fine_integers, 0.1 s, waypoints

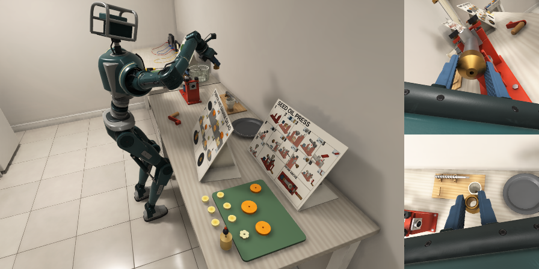R 483 -324 351, 67 5 -74, 8 -100 0, 22. L 496 128 130, -21 -98 0, -66 14 -74, 44. Base. Camera -249 -1486 785, 39 74 -55, 87 -50 -5
48332,-32359,35126,-29044,-1090,-11167,2245,49645,12807,12968,4849,-17981,16522,4362,0,0,0

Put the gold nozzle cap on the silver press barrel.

48262,-32378,35164,-29098,-1079,-11135,1465,49549,12663,12960,3463,-18768,17626,3770,-55,-39,-1
